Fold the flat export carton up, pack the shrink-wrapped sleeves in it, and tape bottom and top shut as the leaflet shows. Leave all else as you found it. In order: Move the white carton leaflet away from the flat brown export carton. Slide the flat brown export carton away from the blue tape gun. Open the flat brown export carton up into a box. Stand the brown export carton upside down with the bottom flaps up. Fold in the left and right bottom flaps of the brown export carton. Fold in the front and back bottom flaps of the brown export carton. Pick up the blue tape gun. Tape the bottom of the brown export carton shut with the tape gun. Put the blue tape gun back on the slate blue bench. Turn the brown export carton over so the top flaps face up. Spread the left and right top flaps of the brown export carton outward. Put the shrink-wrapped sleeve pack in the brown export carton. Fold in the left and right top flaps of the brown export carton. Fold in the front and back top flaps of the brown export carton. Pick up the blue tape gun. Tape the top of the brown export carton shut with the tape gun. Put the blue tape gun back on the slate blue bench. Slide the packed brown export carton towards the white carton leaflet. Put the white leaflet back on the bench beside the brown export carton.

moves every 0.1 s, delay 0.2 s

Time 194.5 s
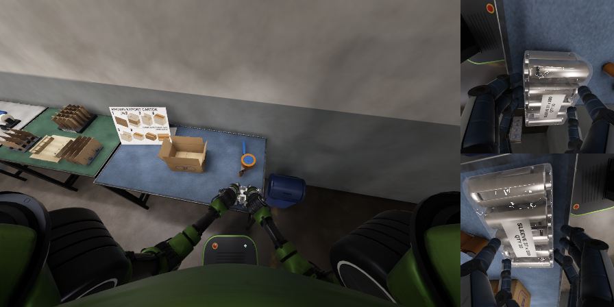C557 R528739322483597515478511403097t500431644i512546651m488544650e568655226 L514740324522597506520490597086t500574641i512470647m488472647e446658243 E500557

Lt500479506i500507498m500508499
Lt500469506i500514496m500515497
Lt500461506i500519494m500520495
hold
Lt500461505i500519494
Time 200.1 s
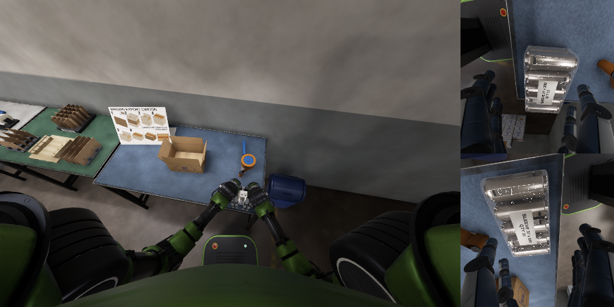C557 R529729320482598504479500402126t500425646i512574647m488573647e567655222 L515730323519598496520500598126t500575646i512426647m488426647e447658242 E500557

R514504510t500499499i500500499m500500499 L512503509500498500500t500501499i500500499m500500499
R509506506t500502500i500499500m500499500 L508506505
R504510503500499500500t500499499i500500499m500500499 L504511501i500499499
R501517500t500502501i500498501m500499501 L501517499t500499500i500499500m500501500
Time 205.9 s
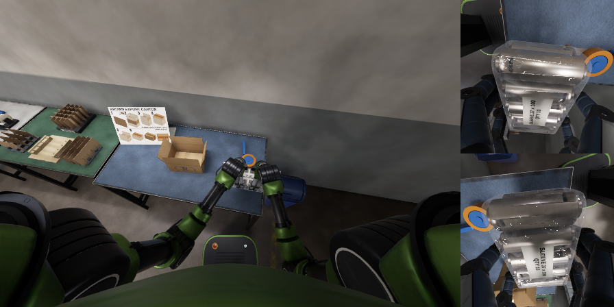C557 R535697335481598503482500402096t500444645i512556646m488556647e560657232 L519697337519598496518500598096t500558646i512446647m488446647e456657253 E500557

R500479510 L498480509
R500485506 L499485505
R500489503
L499493499
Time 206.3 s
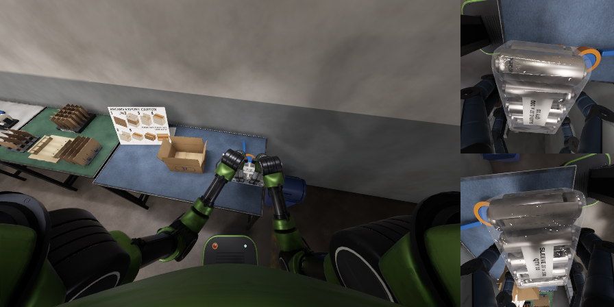C557 R535690340481598503482500402096t500444645i512556646m488556647e559658238 L519690342519598496518501598096t500558646i512446647m488446647e458656257 E500557

hold
hold
hold
B502504501
B507512503
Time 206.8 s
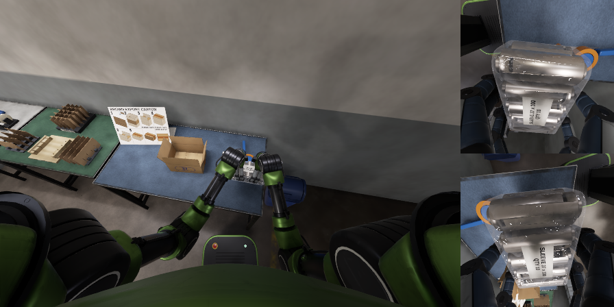C557 R535689341481598503482500402096t500444645i512556646m488556647e559658240 L519689343519598496518500598096t500558646i512446647m488446647e459656258 E500557

B512521506
B516530509
B520538511
B525545513
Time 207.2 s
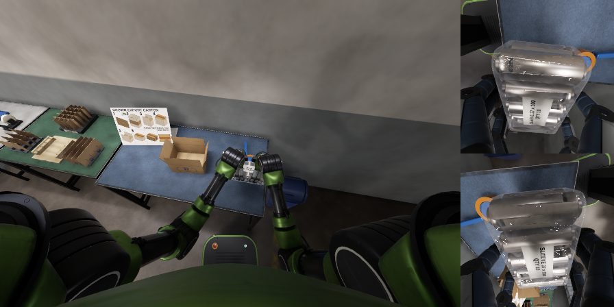C557 R534689342481598503482500402096t500444645i512556646m488556647e556658241 L518689344518598496518500598096t500558646i512446647m488446647e456656260 E500557

B528550514
B530555515
B531558516
B532560517
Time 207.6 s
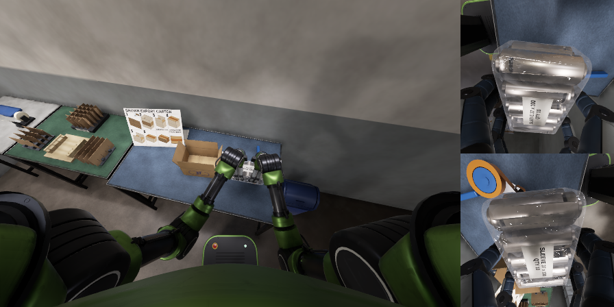C557 R534689341481598503483500402096t500444645i512556646m488556647e558658240 L519689344519598496518501598096t500558646i512446647m488446647e458656258 E500557

B533561518
B533562518
B532560517
B531557516
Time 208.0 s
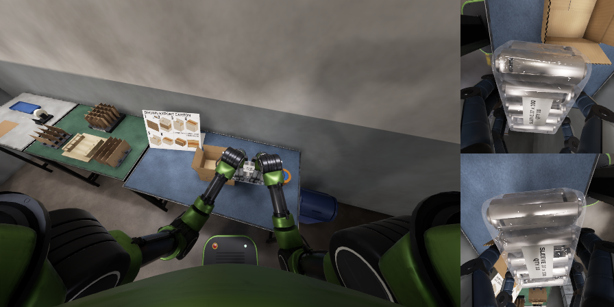C557 R535689341481598503483500402096t500444645i512556646m488556647e558658240 L519689343518598496518500598096t500558646i512446647m488446647e458656258 E500557

B529553515
B526548514
B522541512
B518533510
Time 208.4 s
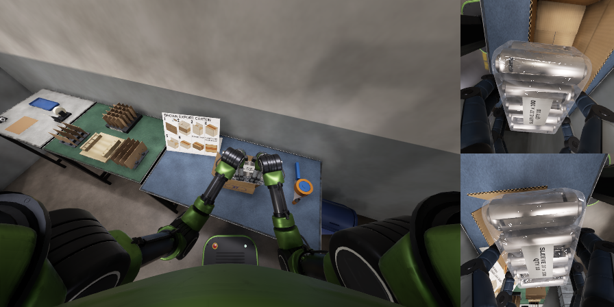C558 R535689341481598503482500402096t500444645i512556646m488556647e560658239 L520689343519598496518501598096t500558646i512446647m488446647e460656257 E500557

B514526507
B510517505
B505508502
hold
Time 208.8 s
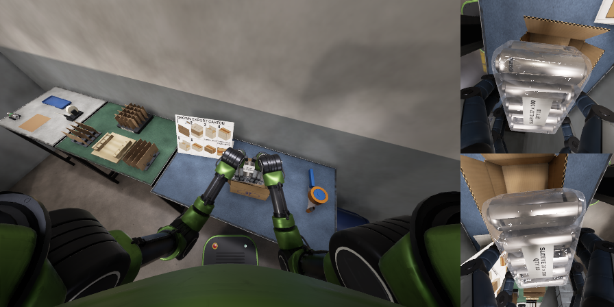C558 R536689340482598503482500402096t500444645i512556646m488556647e560658238 L520689343519598496518500598096t500558646i512446647m488446647e460656257 E500557

hold
hold
hold
hold
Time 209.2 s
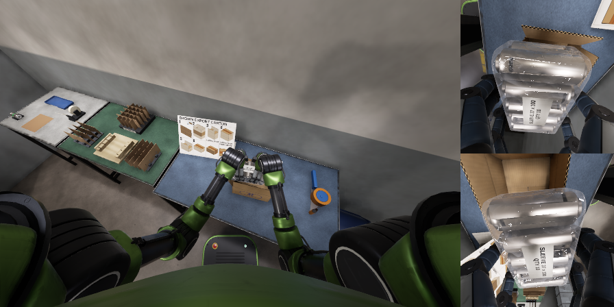C558 R535689341481598503482500402096t500444645i512556646m488556647e559658239 L520689343519598496518500598096t500558646i512446647m488446647e459656257 E500557

hold
hold
hold
hold
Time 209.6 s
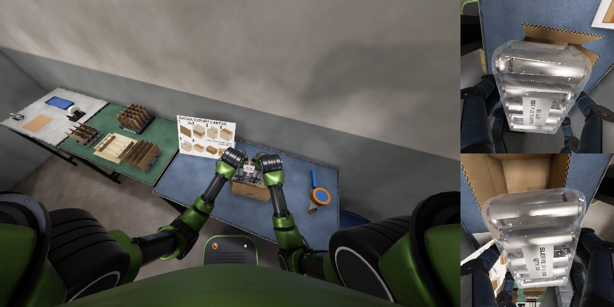C557 R535689341481598503482500402096t500444645i512556646m488556647e559658239 L519689343519598496518500598096t500558646i512446647m488446647e459656258 E500557

R504493499 L503493499
R507493501500501500500 L506493502500501500500
R512493504500502500500 L511493505500502500500
R516494506500503500500 L515494507500503500500
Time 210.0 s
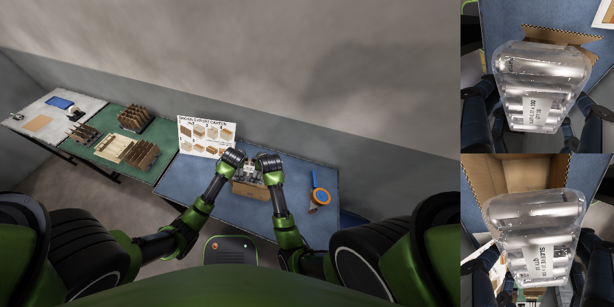C557 R535689341481598503483500402096t500444645i512556646m488556647e559658240 L519689343519598496518500598096t500558646i512446647m488446647e459656258 E500557

R520494506500504500500 L520495508501504500500
R523493506501504500500 L523494509501504500500
R522493505501504500500 L522494508501504499500
R519493504 L519493506
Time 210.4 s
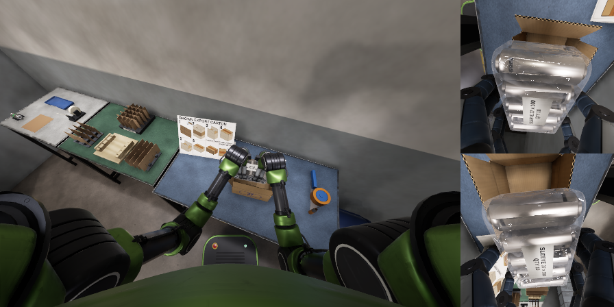C557 R541689343481598503479499402096t500444645i512556646m488556647e558658241 L525689346518598495521501598096t500558646i512446647m488446647e463654263 E500557

R513493502500503499500 L513494504500502499500
R509494501 L508494502
R504494500 L504495500500501500500
hold
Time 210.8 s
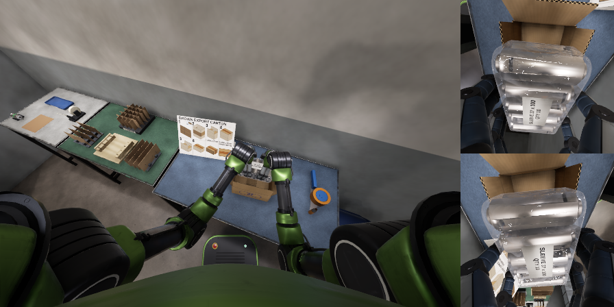C557 R546689345481598505476500403096t500444645i512556646m488556647e558658242 L531689348518598495524501597096t500558646i512446647m488445647e465653266 E500557

hold
hold
R500498498 L499499498
R499503498 L499504499
R499511498 L498511499
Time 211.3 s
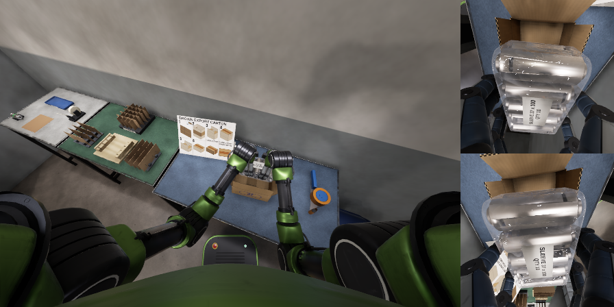C557 R548689346482598504475500403096t500444645i512556646m488556647e558658242 L532689349518598495525501597096t500558646i512446647m488446647e467652267 E500557

R498517498 L497517499
R498524498 L498525499
R499530498 L499532499
R499538497 L499539498
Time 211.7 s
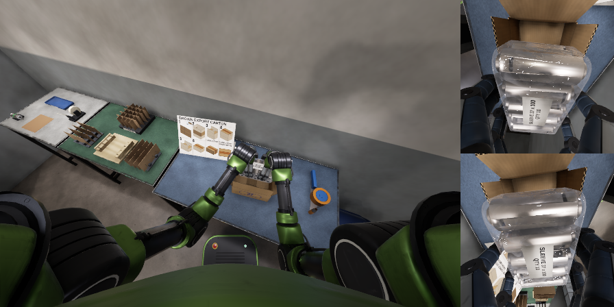C557 R547694346482598504475500403096t500444645i512556647m488556647e558658241 L532694349518598494525501597096t500558646i512446647m488445647e466653266 E500557

R499543497 L499545498
R499548498 L499549497
R499550498 L499551497
R499551498 L499552498
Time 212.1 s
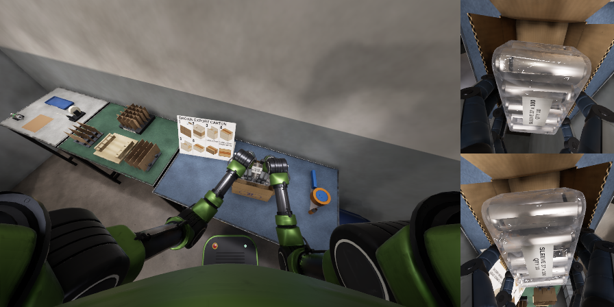C557 R548706346482598504475500403096t500444645i512556647m488556647e558658240 L532706349518598494525501597096t500558646i512445647m488445647e466653266 E500557

R498550497 L499552498
R498546498 L499547498
R498540498 L498540498
R498533498 L498532498
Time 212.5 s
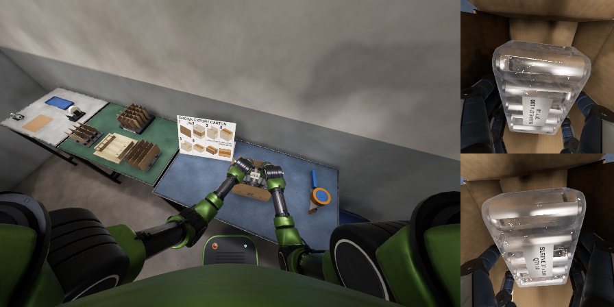C557 R548724346482598504475499403096t500444645i512556647m488556647e558658240 L532724349518598494525501597096t500558646i512446647m488445647e467652267 E500557

R499526498 L498526498
R499519498 L498519499
R499513498 L499513499
L499506499
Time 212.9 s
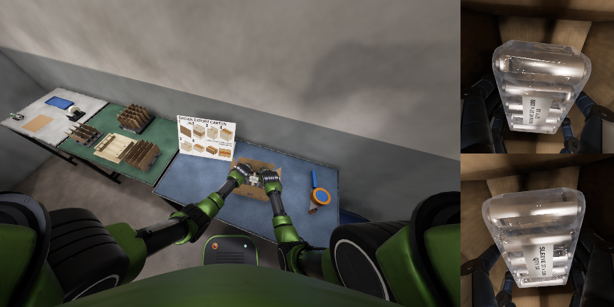C557 R547738345482598504475500403096t500444645i512556647m488556647e558658243 L532738349518598494525501597096t500558646i512446647m488445647e469651270 E500557

hold
hold
R499496498
hold
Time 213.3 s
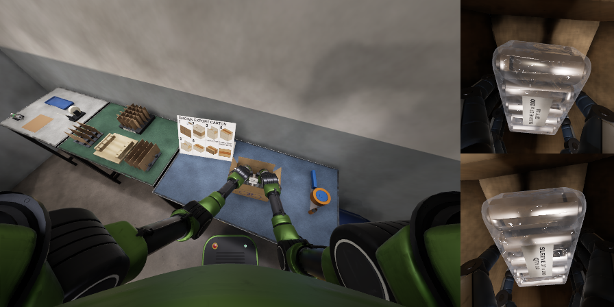C557 R547742345482598504475500403096t500444645i512556646m488556647e558658244 L532743349518598494525501597096t500558646i512446647m488445647e471649272 E500557

hold
R499501498t500514501i500489501m500489501 L499500498t500488501i500511500m500511500
Rt500499500i500500501m500500501 Lt500499500i500500501m500500501
Rt500498500i500501500m500501500 L499499498t500501500i500499500m500499500
Rt500497500i500502500m500502500 Lt500503500i500498500m500498500
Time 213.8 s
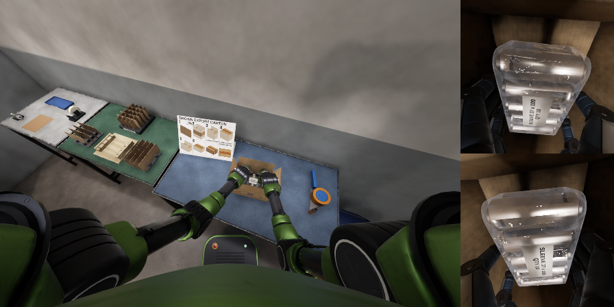C557 R547743346482598504475500403098t500443645i512558647m488558647e558658245 L532743350518598494525501597098t500559646i512444647m488444647e471649273 E500557

Rt500497500i500503500m500503500 Lt500504500i500497500m500497500
Rt500493500i500507500m500508500 Lt500508500i500491500m500492500
Rt500490500i500508500m500508500 Lt500509500i500490500m500491500
Rt500493500 Lt500505500
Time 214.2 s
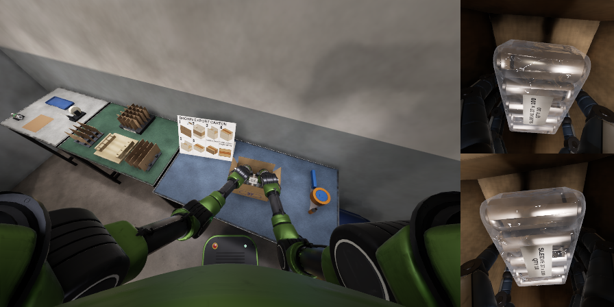C557 R547743346482598505475500403104t500439645i512560647m488560647e558658246 L532743350518598495525501597105t500563645i512441647m488441647e471649274 E500557

Lt500501500
Rt500501500 Lt500499500
R500495499t500501500 L499495499t500499500m500499500
R500487500 L499487499
R500475500 L499475499
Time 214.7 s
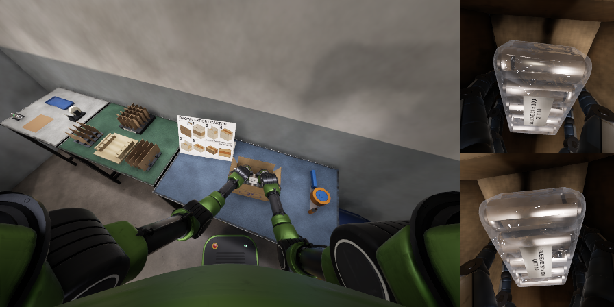C557 R547743346482598505475500403119t500431645i512567647m488567647e558658246 L532743350518598495525501597119t500569645i512432647m488433647e471649274 E500557

R499463500 L499462499
R499451500 L500450499
R498442500 L500440499
R498435499 L500434499
